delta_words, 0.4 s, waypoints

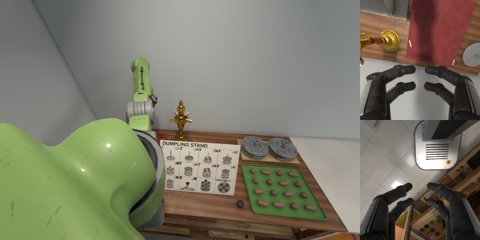R 231 845 -117, -1 100 0, -64 0 76, 29, tips 18 -23 147, 18 23 146, -18 23 146, -18 -23 147. L -205 528 712, -1 100 0, -100 -1 -7, 16, tips 18 16 130, 18 -16 131, -18 -16 131, -18 16 131. Base. Head 50 42. Camera 1652, 0 67 74, 100 1 0

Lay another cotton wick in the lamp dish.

R left 5 up 1 tipaway 0t500500500i500500500m500500500r500500500 L left 7 down 1 tipaway 0 close 1i500500500m500500500r500500499 B431562483
